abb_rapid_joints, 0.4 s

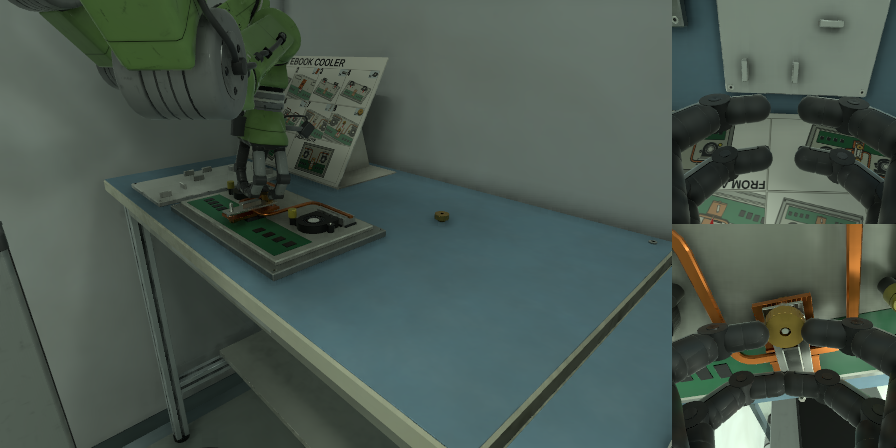R joints -43 -26 53 74 136 138 -88, 287 37 41, -18 1 -98, -17 -99 2, 18, tips 18 -16 130, 18 18 131, -18 5 129, -18 -5 129. L joints 17 -4 35 84 114 155 8, 463 318 106, 0 0 -100, -2 100 0, 15, tips 18 15 130, 18 -16 131, -18 -15 130, -18 15 130. Torso joints 835. Base. Camera -62 -585 283, 59 70 -39, 76 -65 -1
T_ROB_R: MoveAbsJ [-42.7,-26.3,53.0,74.3,135.6,137.5,-87.6], vmax, fine, tool0;
T_ROB_R: g_MoveTo 18.0;
T_ROB_R: Set_thumb [18.0,-15.8,130.0];
T_ROB_R: Set_index [18.4,18.2,131.0];
T_ROB_R: Set_middle [-18.4,5.0,129.2];
T_ROB_R: Set_ring [-18.4,-5.1,129.0];
T_ROB_L: MoveAbsJ [17.3,-3.7,35.4,83.9,114.1,154.7,8.0], vmax, fine, tool0;
T_ROB_L: g_MoveTo 15.1;
T_ROB_L: Set_thumb [18.4,15.2,130.3];
T_ROB_L: Set_index [18.4,-15.9,130.6];
T_ROB_L: Set_middle [-18.4,-14.9,130.1];
T_ROB_L: Set_ring [-18.4,15.3,130.4];
Set_torso [834.7];
Set_base [0.0,0.0,0.0];

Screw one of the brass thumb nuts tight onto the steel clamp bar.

T_ROB_R: MoveAbsJ [-42.6,-21.1,41.3,83.8,138.1,134.9,-29.8], vmax, fine, tool0;
T_ROB_R: g_MoveTo 3.3;
T_ROB_R: Set_thumb [18.3,-0.8,120.8];
T_ROB_R: Set_index [18.4,-6.6,115.0];
T_ROB_R: Set_middle [-18.4,-15.7,112.9];
T_ROB_R: Set_ring [-18.4,15.7,113.6];
T_ROB_L: MoveAbsJ [17.3,-3.9,35.5,83.9,114.0,154.8,8.0], vmax, fine, tool0;
T_ROB_L: g_MoveTo 15.3;
T_ROB_L: Set_thumb [18.4,15.1,130.2];
T_ROB_L: Set_index [18.4,-16.2,130.7];
T_ROB_L: Set_middle [-18.4,-15.4,130.0];
T_ROB_L: Set_ring [-18.4,15.1,130.3];
Set_base [0.2,-0.1,0.0];
